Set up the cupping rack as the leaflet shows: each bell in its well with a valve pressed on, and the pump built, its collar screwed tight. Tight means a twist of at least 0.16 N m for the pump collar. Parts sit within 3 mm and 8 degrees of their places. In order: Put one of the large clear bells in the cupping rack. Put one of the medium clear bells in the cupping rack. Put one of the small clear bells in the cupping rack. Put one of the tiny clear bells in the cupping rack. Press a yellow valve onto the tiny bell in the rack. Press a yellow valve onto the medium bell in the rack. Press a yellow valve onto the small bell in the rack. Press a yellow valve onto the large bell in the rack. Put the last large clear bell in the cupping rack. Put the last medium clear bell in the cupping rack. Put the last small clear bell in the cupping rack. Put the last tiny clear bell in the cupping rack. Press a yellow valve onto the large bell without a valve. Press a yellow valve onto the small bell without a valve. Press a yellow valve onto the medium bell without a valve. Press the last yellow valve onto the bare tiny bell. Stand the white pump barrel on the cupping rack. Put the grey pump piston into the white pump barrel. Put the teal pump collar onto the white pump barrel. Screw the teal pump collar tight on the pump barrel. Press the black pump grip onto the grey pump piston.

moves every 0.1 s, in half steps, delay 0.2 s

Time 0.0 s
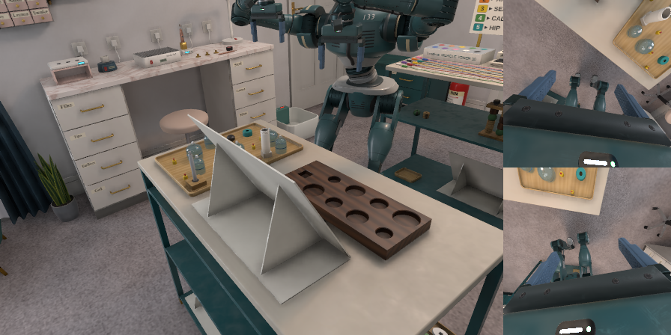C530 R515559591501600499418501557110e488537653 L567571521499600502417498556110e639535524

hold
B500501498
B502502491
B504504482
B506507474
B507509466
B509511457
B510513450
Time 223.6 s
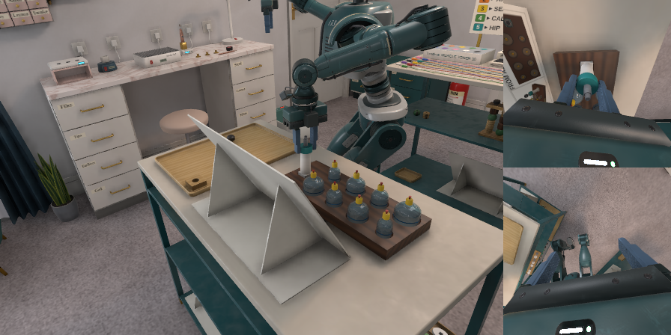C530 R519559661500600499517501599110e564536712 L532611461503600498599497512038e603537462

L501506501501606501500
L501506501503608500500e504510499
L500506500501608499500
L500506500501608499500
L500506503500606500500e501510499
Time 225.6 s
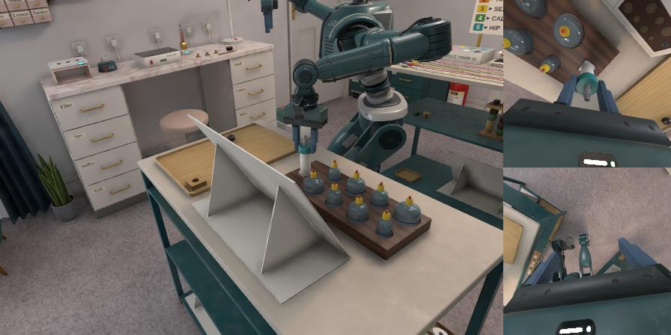C530 R519559661500600499517501599110e564536712 L532611465498600502427497569038e605544461

L501504501500600497500
L501504501500562497500
L501502501500522497500
hold
hold
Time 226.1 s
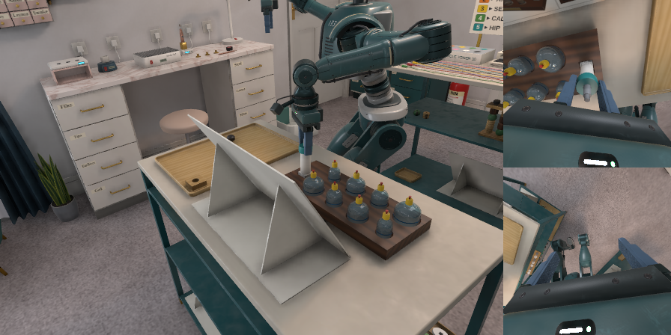C530 R519559661500600499517501599110e564536712 L533611464501600502486498599038e605545461

L503502500500500500514
L503502500500500500512
L500502500
hold
L500500500500494500500
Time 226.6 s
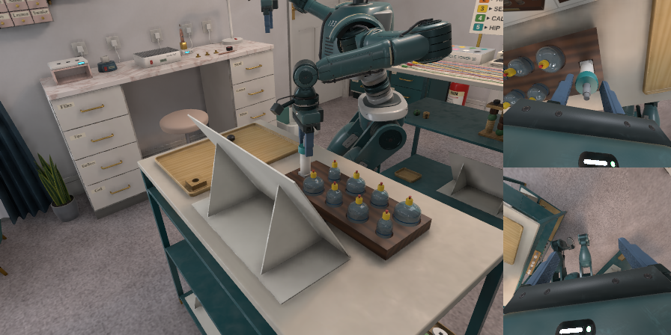C530 R519559661500600499517501599110e564536712 L534612464501600502487498599050e605545461

L500500500500458500500e501506499
L500500500500418500500
L500500500500400500500
L500500500500398500500
L499500499500398500500e500498500
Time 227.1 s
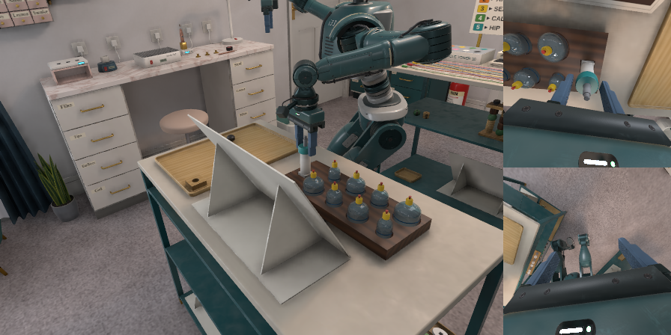C530 R519559661500600499517501599110e564536712 L533612465500600502440498580050e605544461

L499500499500398500500
L500500500500398500500
L500498500500396500500e503500500
L500498500499398501500
L500500500499398501500
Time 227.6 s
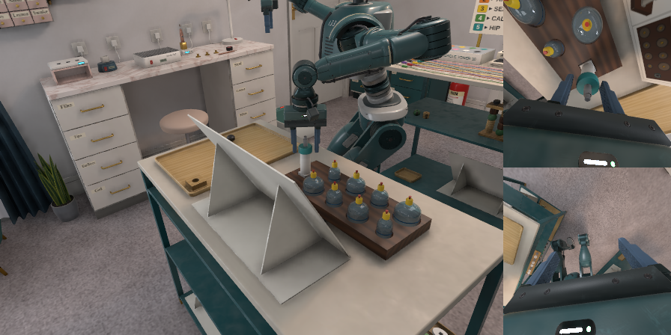C530 R519559661500600499517501599110e564536712 L531611465498600501400498495050e605543461

L500500500500398500500
L500500500500396500500e500498500
L500500500500398500500
L499502501500398500500
L500502500500398500500
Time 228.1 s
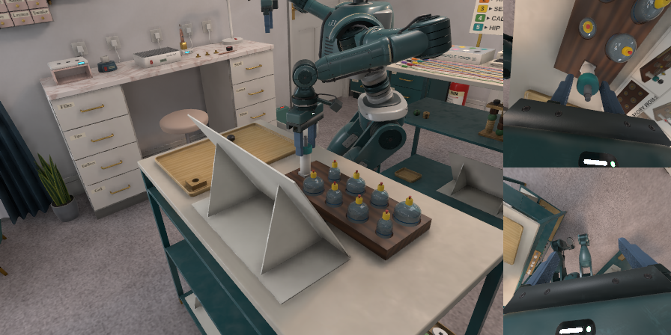C530 R519559661500600499517501599110e564536712 L529611464498600499448498415050e605542461

L500500500500396500500e503500500
L500500500499396501500
L500500500500398500500
L500500500500398500500
L500500500500396500500e499496501
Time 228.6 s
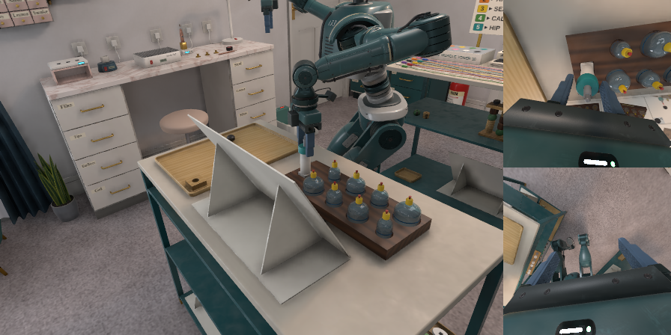C530 R519559661500600499517501599110e564536712 L529611462500600497541498409050e604540461

L500500500500398500500
L499500499500398500500
L500500500500398500500e496492501
L500502500500396500500
L500500500500398500500e499494501
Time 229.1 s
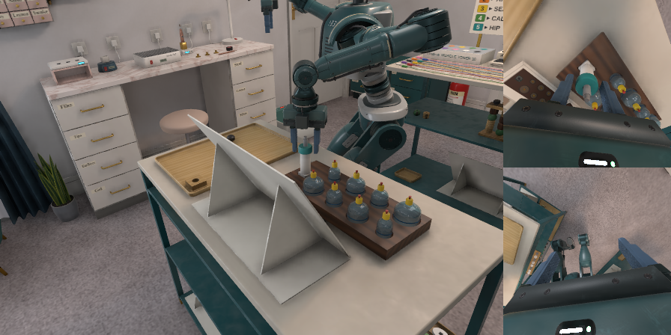C530 R519559661500600499517501599110e564536712 L531611461502600498599498483050e604538462

L500498500500398500500
L500498500500396500500e496494501
L500500500500404500500
L500500500500442500500
L500500500500480500500
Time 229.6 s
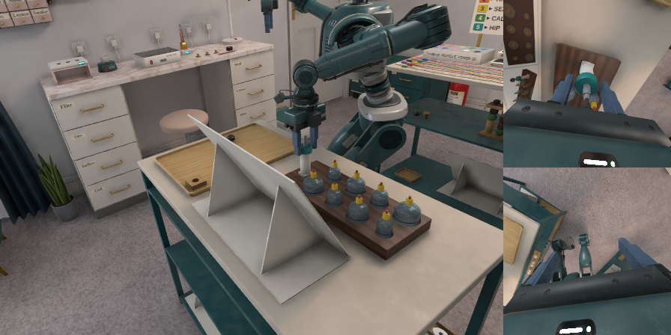C530 R519559661500600499517501599110e564536712 L533611462502600501571498571050e603536462

hold
hold
L500500500500500500476
hold
hold
hold
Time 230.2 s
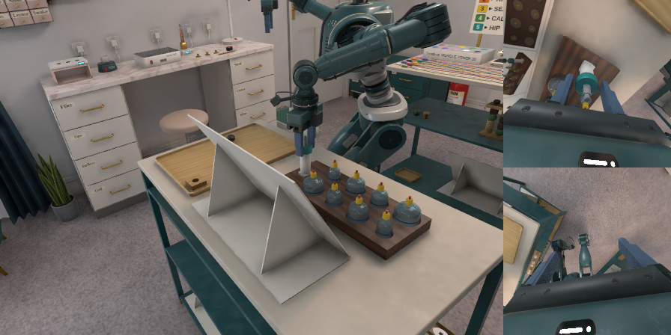C530 R519559661500600499517501599110e564536712 L533611462502600501564498577043e603536462

hold
hold
L500502500500508500500
L500504500500524500500e500510497
L501506501500550500500
L501506501500582500500
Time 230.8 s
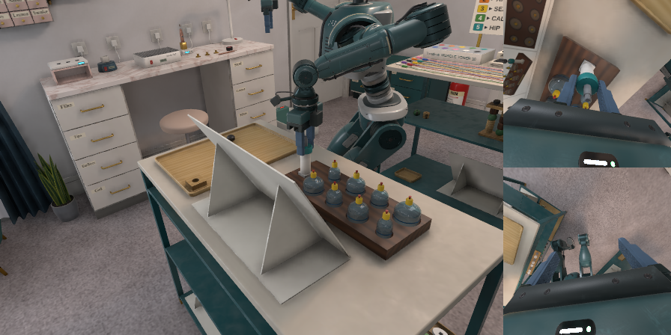C530 R519559661500600499517501599110e564536712 L533611462502600501567498574038e603537462

L500506500500604497500
L500506500500610497500e500510497
L501506501500610500500
L501504501500610500500e504510499
L500504503501612499500
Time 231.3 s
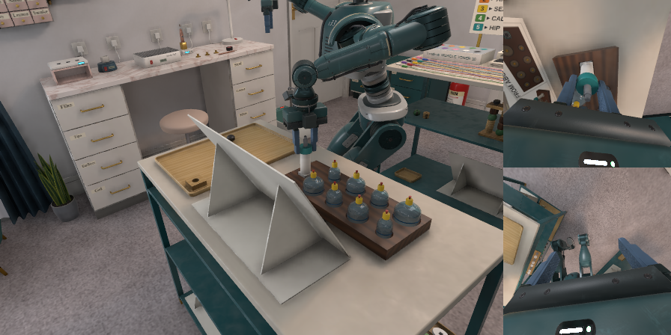C530 R519559661500600499517501599110e564536712 L531611461502600498600498499038e604538462

L500504503501612499500
L500504503501610499500e500510497
L501504501501610499500
L501504501503610500500
L501504501503610500500e504510499
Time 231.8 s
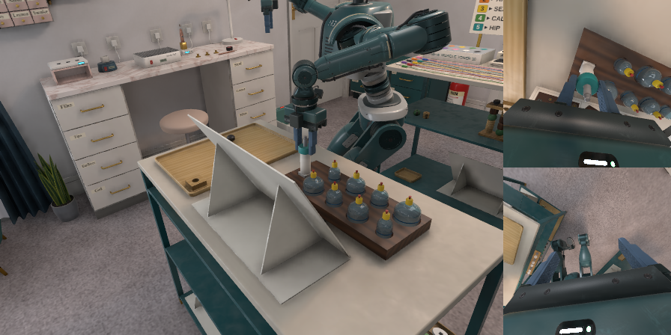C530 R519559661500600499517501599110e564536712 L529611462500600497551497414038e604540461

L501504501501610499500
L501506501501612499500
L501506501501612499500e501508499
L501504501501610499500
L501504501501610499500
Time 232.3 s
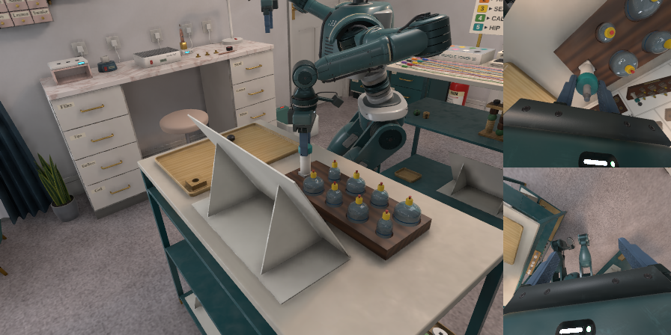C530 R519559661500600499517501599110e564536712 L529612464498600498451497413038e604542461

L501504501501610499500e501506499
L503504503501610499500
L503504503501610499500
L503504503501612499500e501508499
L503504503501612499500
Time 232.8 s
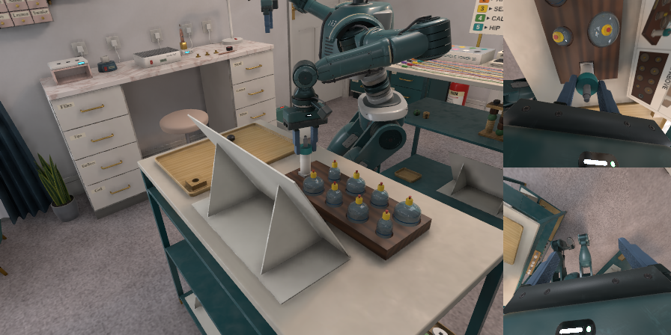C530 R519559661500600499517501599110e564536712 L531612465497600501400497507038e605543461

L503504503500612497500
L501504501500612497500e499504499
L501504501501588499500
L500502500500544500500
hold
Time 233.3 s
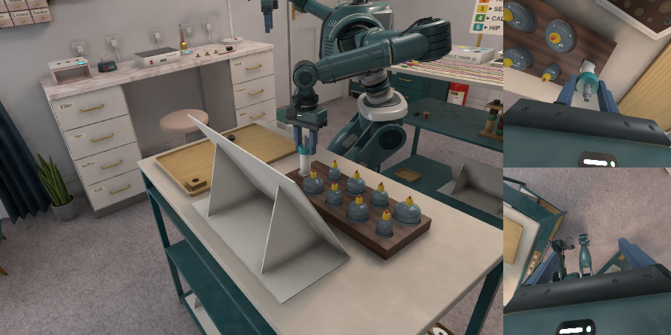C530 R519559661500600499517501599110e564536712 L533612465500600502444498583038e605544461

hold
L500502500500502500515
L499502501500502500514
hold
hold
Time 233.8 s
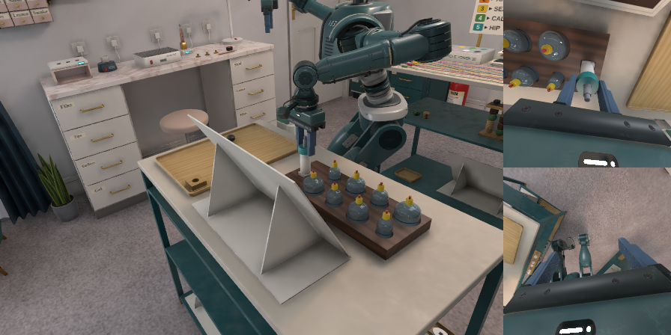C530 R519559661500600499517501599110e564536712 L533612465500600502453498588048e605544461

L500498500
L500496500
L500488500
L502464496
L503440494e511502503
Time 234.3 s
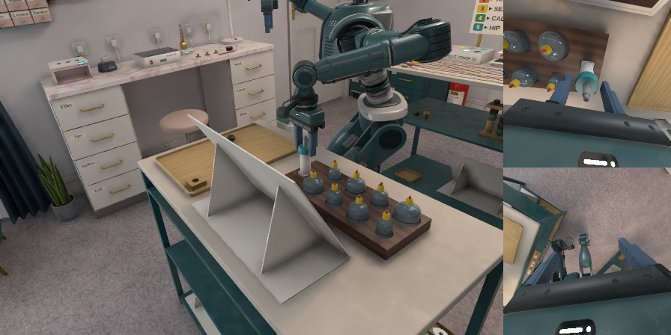C530 R519559661500600499517501599110e564536712 L533610465500600502454498589052e605544461

L499416499e506504500
L491406508
L470428536501504499500
L451464562501508499500
L439502575500510500500
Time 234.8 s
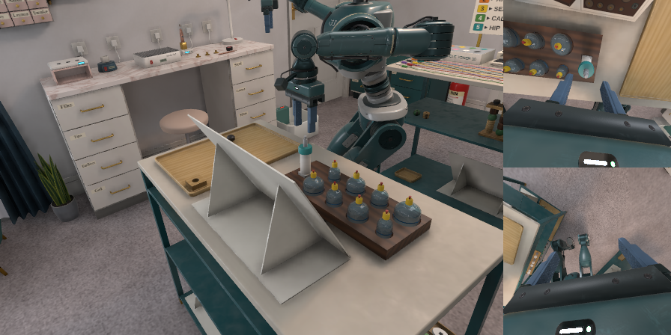C530 R519559661500600499517501599110e564536712 L531590467500600503455498589052e603544460

L437528579500510500500
L440540580500512500500
L441542578500512500500
L443542582500514500500
L444540587501514501500
